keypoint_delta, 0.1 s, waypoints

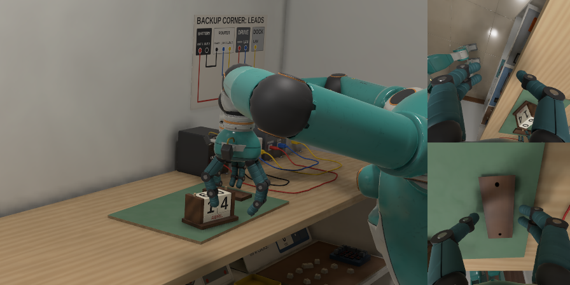R 64 528 1893, 0 100 0, 56 0 83, 69, tips 0 -43 145, 12 42 147, -12 42 147. L 60 404 1320, 0 100 0, -94 0 35, 61, tips 0 40 145, 12 -39 146, -12 -38 146. Camera 564, 1 21 98, 100 -5 0

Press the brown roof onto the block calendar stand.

R500512500503500505496500499t500500500i500499500m500499500 L500500500505500499496500500t500501500i500501500m500500500
